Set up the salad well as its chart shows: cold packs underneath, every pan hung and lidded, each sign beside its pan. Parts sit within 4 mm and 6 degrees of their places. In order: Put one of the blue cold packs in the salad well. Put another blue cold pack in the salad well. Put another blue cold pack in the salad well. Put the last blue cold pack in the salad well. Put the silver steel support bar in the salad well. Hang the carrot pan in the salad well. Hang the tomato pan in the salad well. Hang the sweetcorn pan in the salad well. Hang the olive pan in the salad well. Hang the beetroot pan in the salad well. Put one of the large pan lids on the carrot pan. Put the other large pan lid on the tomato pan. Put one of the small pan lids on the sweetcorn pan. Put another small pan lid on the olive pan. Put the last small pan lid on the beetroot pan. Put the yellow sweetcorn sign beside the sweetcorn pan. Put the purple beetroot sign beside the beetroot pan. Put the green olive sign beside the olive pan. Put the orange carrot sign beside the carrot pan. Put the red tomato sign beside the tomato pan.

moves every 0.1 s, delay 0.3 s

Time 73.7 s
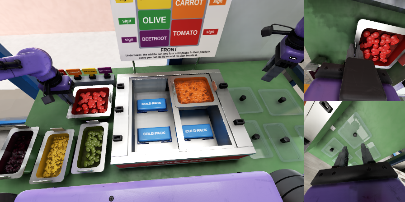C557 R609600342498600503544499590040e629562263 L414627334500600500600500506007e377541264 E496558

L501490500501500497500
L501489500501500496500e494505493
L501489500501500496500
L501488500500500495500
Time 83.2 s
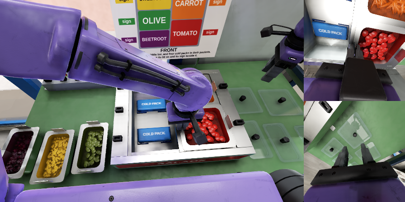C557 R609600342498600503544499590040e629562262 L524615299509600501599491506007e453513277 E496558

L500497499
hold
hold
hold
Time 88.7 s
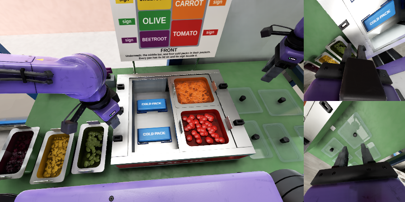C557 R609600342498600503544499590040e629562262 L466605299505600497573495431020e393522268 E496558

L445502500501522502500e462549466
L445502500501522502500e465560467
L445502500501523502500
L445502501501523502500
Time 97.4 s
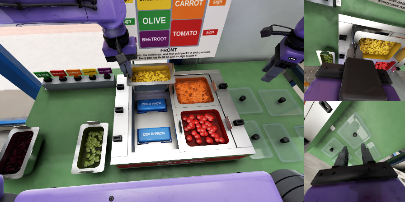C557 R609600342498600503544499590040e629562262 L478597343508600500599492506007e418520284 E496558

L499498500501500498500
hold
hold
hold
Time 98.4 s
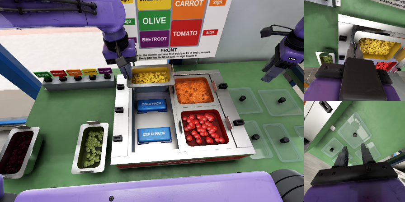C557 R609600342498600503544499590040e629562262 L478599343509600501599491506007e417520284 E496558

L500505500
L500506500
L500505500
L500506499
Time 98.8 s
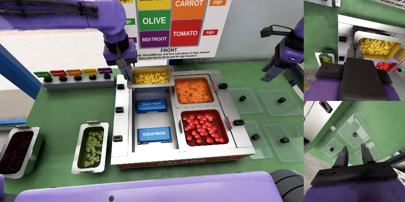C557 R609600342498600503544499590040e629562262 L478600343509600501599491506007e417520284 E496558

L500505499
L500506499
L500506500e498504503
L501506500
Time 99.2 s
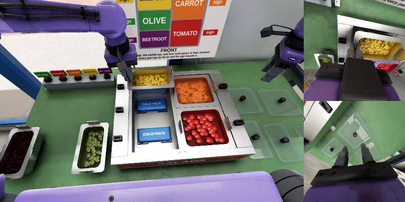C557 R609600342498600503544499590040e629562262 L478603344509600501599491506007e417521285 E496558

L501505499
L501504499
L500505499
L500505499
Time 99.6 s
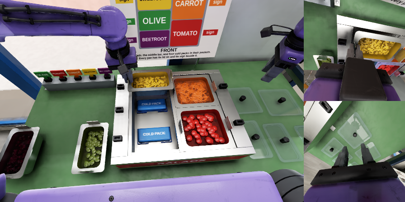C557 R609600342498600503544499590040e629562262 L478606344509600501599491506007e418522286 E496558

L500506499
L501506499
L501505500
L500505500e498504503
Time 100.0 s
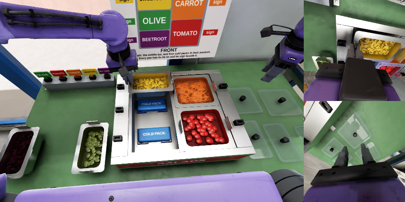C557 R609600342498600503544499590040e629562262 L478608343509600501599491506007e418522287 E496558

L500505500
L500505500
L500505499
L500505499
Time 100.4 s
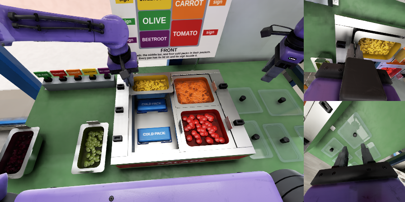C557 R609600342498600503544499590040e629562262 L478611343509600501599491506007e418523288 E496558

L500506499
L500506500
L500506500
L500506500
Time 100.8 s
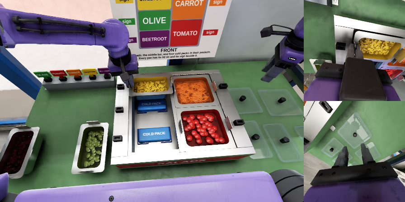C557 R609600342498600503544499590040e629562262 L478613343509600501599491506007e418524288 E496558

L501505500
L500498499
hold
hold
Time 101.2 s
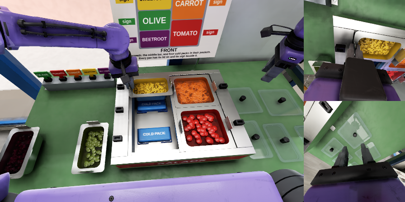C557 R609600342498600503544499590040e629562262 L478615344509600501599491506007e419525289 E496558

hold
hold
hold
L501498500
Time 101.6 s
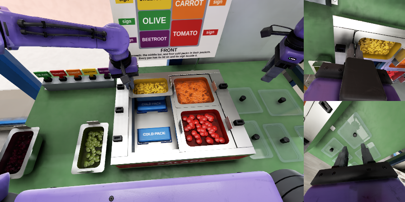C557 R609600342498600502544499590040e629562262 L478615343509600500599491506007e419525289 E496558

hold
L501498499
hold
L500499498
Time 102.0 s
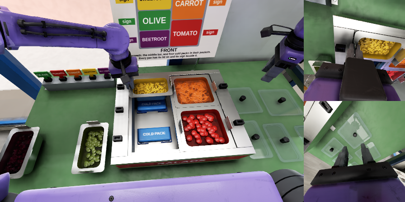C557 R609600342498600503544499590040e629562262 L478615343509600501599491506007e419525289 E496558

L499500499
L499501499
L500501500
L500502500
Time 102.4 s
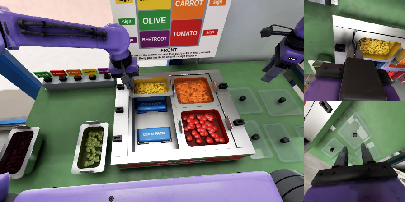C557 R609600342498600503544499590040e629562262 L478615343509600501599491506007e419525289 E496558

L501502500
L500498500
hold
hold
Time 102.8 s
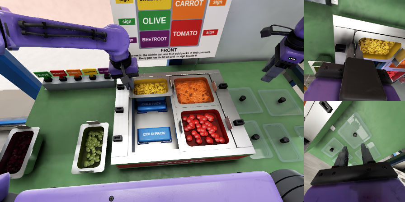C557 R609600342498600503544499590040e629562263 L478616343509600501599491506007e419525289 E496558

hold
hold
hold
L501499500
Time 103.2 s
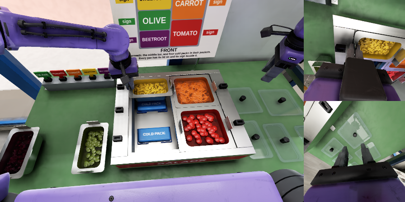C557 R609600342498600503544499590040e629562262 L478616343509600501599491506007e419525289 E496558

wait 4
L501500500501500500515
L501500500501500500509
hold
hold
hold
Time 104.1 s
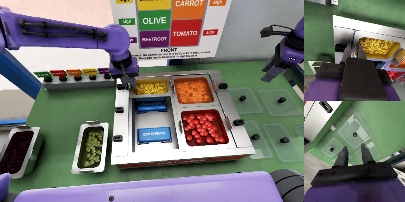C557 R609600342498600503544499590040e629562262 L478616343509600501599491506022e419524289 E496558

hold
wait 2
L499491500
L498481499
L495472496500505500500
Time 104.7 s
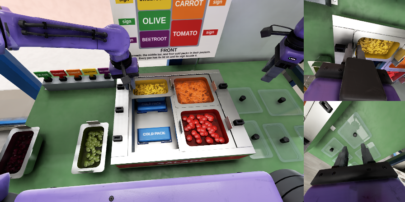C557 R609600342498600503544499590040e629562263 L478616343509600501599491506016e419524289 E496558

L491471491500510500500
L488479486500516501500
L484489484500520501500e478501490
L483498482499522501500
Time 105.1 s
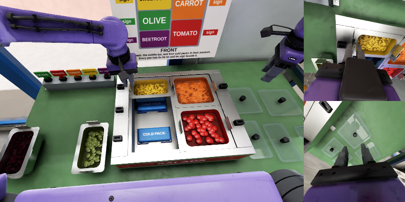C557 R609600342498600503544499590040e629562262 L477609343509600501600491503016e418522287 E496558

L482501482500523501504
L483501482500523502500
L483501481500523502497
L484500481500523502500e478507491
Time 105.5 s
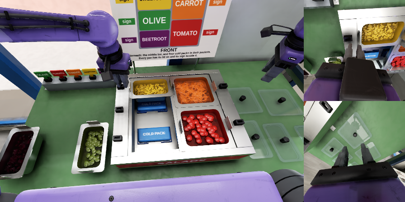C557 R609600342498600503544499590040e629562262 L471606336508600499597492477020e409522282 E496558

L484501480500523502500
L483502480500523501500
L482502481501523501500
L482502481501523501500
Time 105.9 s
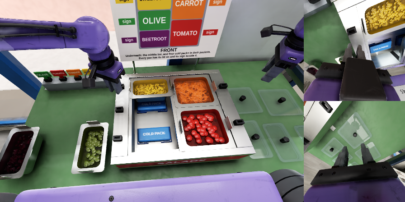C557 R609600342498600503544499590040e629562263 L466606330506600498588494454017e403523280 E496558

L483501481501523502504
L484501481500522502500e479511488
L484500481500522502500
L484500481501523501500
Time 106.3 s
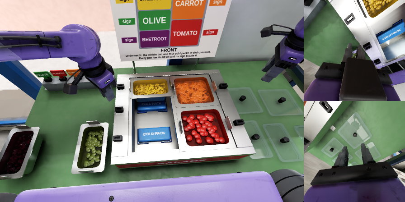C557 R609600342498600503544499590040e629562263 L461606324504600498572496431017e395526276 E496558

L484500481501523501500
L483500481501523501500
L483501481501523501503
L482503482501523501500
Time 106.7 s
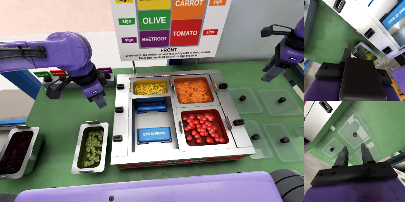C557 R609600342498600503544499590040e629562262 L454606316502600499547498412021e386531269 E496558

L483507482501522501496
L485520484500519501500
L488534487500516500500e485526497
L493544493500510500500
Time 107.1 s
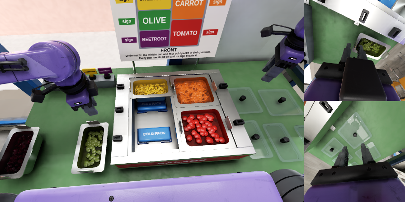C557 R609600342498600503544499590040e629562263 L449607310501600500525499403024e380535265 E496558

L497545497
L500537499
L501526499
L500514500
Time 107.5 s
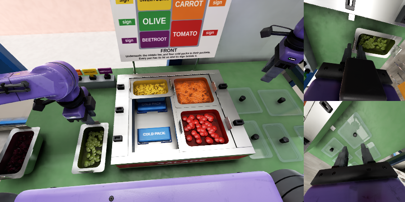C557 R609601342498600503544499590040e629562263 L445619306501600500507500400020e375544262 E496558

L500506500
hold
hold
hold
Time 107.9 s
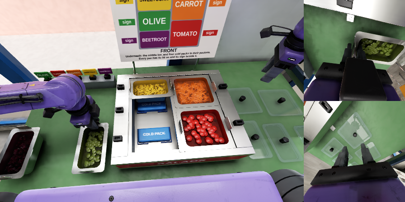C557 R609601342498600503544499590040e629562262 L445628306501600500507500400020e375547266 E496558

L500497500500501500500
L499496500e499503498
L499496500
hold
hold
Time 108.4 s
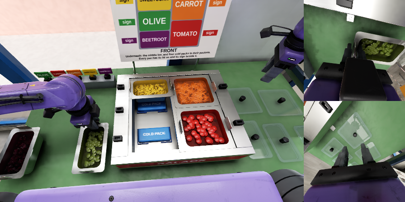C557 R609601342498600503544499590040e629562262 L445628306501600500506500400020e375547266 E496558

hold
L500500500500500500480
hold
hold
hold
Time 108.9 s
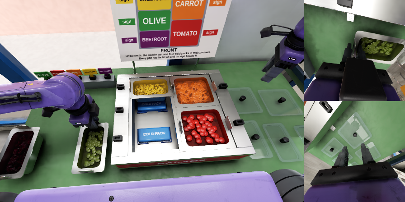C557 R609600342498600503544499590040e629562262 L445627306501600500506500400020e374547265 E496558

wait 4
L500497500499500500500
L500494500498500500500
L500490500497500500500
L500487499495500500500
L501487499494500500500
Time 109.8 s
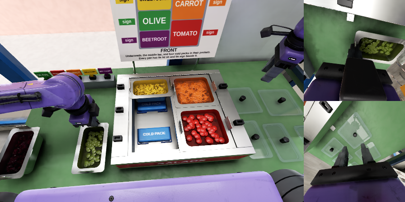C557 R609600342498600503544499590040e629562262 L445627306501600500506500400003e374547265 E496558

L501486499494500499500
L500488499495500499500
L500490499496500500500
hold
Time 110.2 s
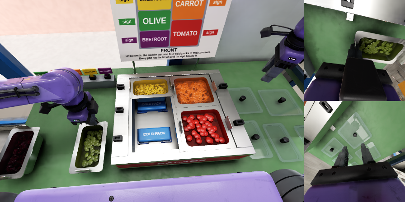C557 R609600342498600503544499590040e629562262 L445623306501600496506496400003e375545265 E496558

L500496500498500500500
L500498500
L500498500498500500500
L500499499498500500500
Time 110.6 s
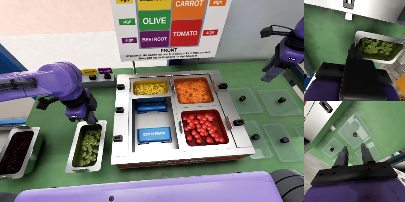C557 R609600342498600503544499590040e629562262 L445620306501600492506492401003e376544265 E496558

hold
hold
L500499499498500500500
L500497500
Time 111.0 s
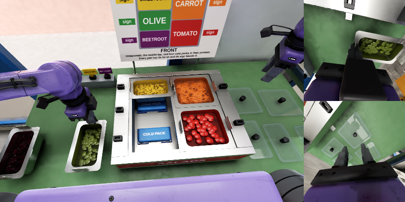C557 R609600342498600503544499590040e629562262 L445620306501600491506491401003e376543265 E496558

L500491501499499500500
L500483504500499500500
L500473507501498500500
L500465509502498500500e502491493
L500457511503497500500
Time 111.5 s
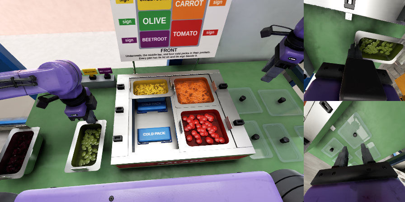C557 R609600342498600503544499590040e629562262 L445618306501600491507491401003e376543265 E496558

L501454512503496500500
L502454513503493501500
L503458512503490501500
L507468510502486501500
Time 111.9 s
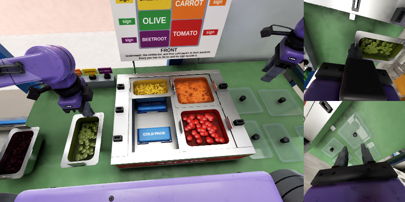C557 R609600342498600503544499590040e629562262 L445608309501600494509494401003e377540263 E496558

L510478507501484500500
L512488504500482500500e511486504
L513493503499481500500
L513495502499481500500
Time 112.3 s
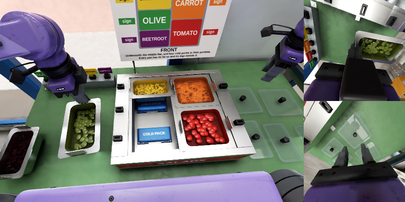C557 R609600342498600503544499590040e629562262 L446594313501600498520498402003e380533261 E496558

L513496501499481500500
L514497500499481500500
L514498499499481500500
L514498499499481500500
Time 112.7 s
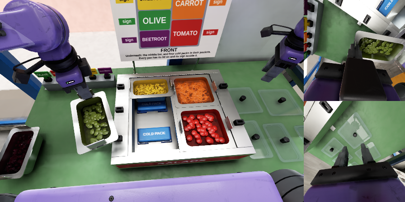C557 R609600342498600503544499590040e629562262 L450591315501600499541499409003e384528262 E496558

L514498500499481499500e512490503
L514499500498481499500
L515499500498481499500
L514499500499482500500
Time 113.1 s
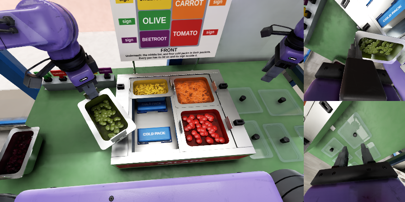C557 R609600342498600503544499590040e629562262 L456590316500600500564500423003e391521263 E496558

L515498500499481499500
L514498500499481499500
L514498500499481499500e512491501
L513499500499482499500
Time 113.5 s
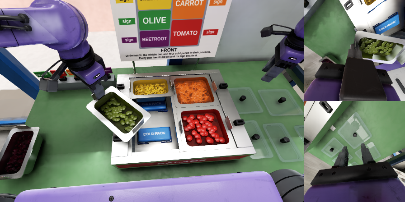C557 R609600342498600503544499590040e629562262 L460590316501600499578499438003e395518264 E496558

L513498500500481499500
L513498501500481499500
L514498501499481499500
L515499500499481499500
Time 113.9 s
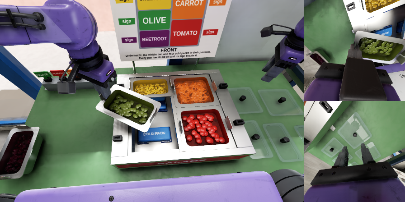C557 R609600342498600503544499590040e629562262 L464590316501600499591499458003e401514264 E496558

L516499500499481499500e515492501
L520499499500481499500e513495505
L524501498500482499500e512498509
L524509497500486498500
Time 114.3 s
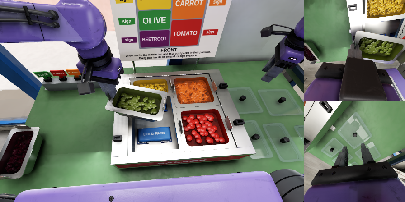C557 R609600342498600503544499590040e629562262 L469591317500600499598499480003e407510264 E496558

L521516497499490498500
L514518497
L507514497500498499500
L502508498
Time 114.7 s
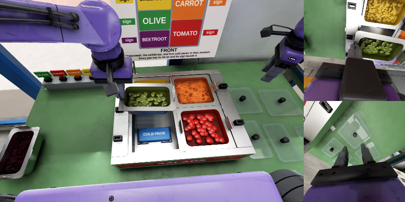C557 R609600342498600503544499590040e629562262 L476592316500600500600500502003e414509267 E496558

hold
L500500499500500498500
hold
L500499500501500498500
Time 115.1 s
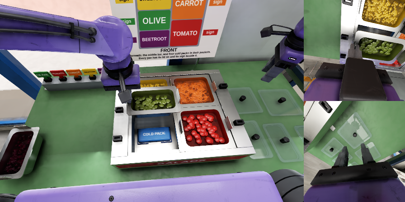C557 R609600342498600503544499590040e629562262 L480598315500600500600500507003e418509269 E496558

L500498500501500498500
hold
hold
L500500500
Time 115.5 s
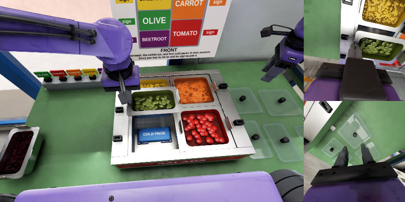C557 R609600342498600503544499590040e629562262 L480598315501600500600499507003e417509269 E496558

L500501500
L499503500e497503503
L499503500
L499505500
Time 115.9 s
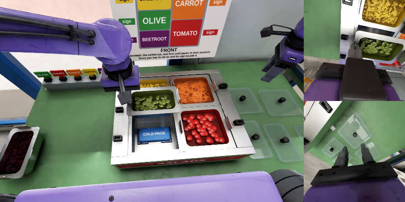C557 R609600342498600503544499590040e629562262 L480598315501600500600499507003e417509269 E496558

L499505500
L500506500500501498500
L500506500
L501506500
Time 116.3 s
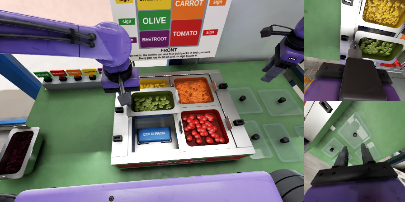C557 R609600342498600503544499590040e629562262 L479600316501600500600499507003e417510270 E496558

L500505499
L500505499
L500505499
L501506500
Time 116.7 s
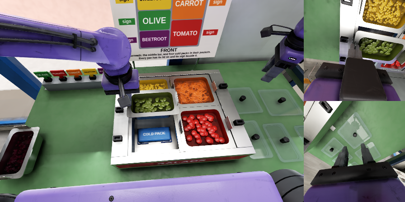C557 R609600342498600503544499590040e629562262 L479602316502600500600498506003e417510271 E496558

L501506500
L500506500e500503504
L500505499
L500505499
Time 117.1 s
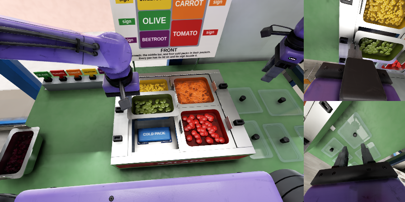C557 R609600342498600503544499590040e629562262 L479605316502600500600498506003e417511272 E496558

L500505500
L500506500
L501506500e500503504
L501505499
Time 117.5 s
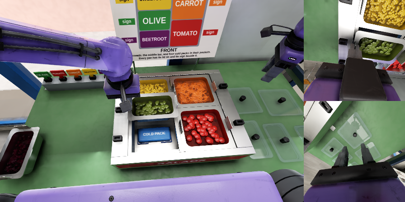C557 R609600342498600503544499590040e629562262 L479607316502600500600498506003e418511273 E496558

L500505499
L500505499
L500505499
L500506500e500503504
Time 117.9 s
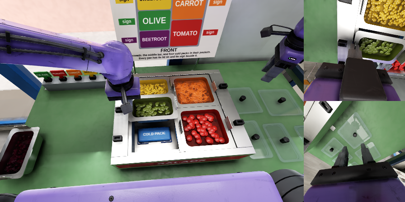C557 R609600342498600503544499590040e629562262 L479610316502600500600498506003e419512274 E496558

L500506500
L500506500
L500505500e500503504
L500505499
